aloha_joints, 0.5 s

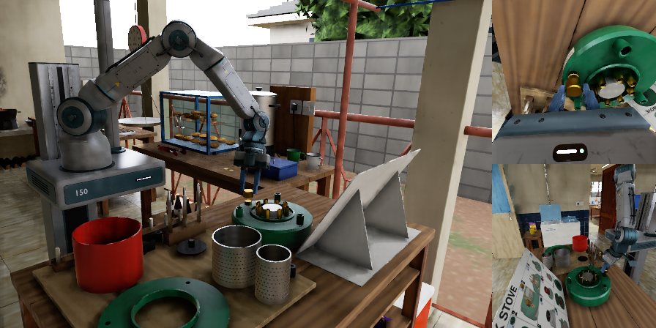R joints -41 47 15 96 -38 53 -37, 431 359 910, 16 -31 -94, 89 45 0, 33. Torso joints 591. Camera 1156 -418 1279, -67 70 -26, 72 69 2
[-0.711, 0.829, 0.270, 1.681, -0.660, 0.930, -0.648, 0.30, 0.591]

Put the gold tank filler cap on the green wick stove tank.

[-0.725, 0.878, 0.254, 1.672, -0.678, 0.893, -0.622, 0.25, 0.591]
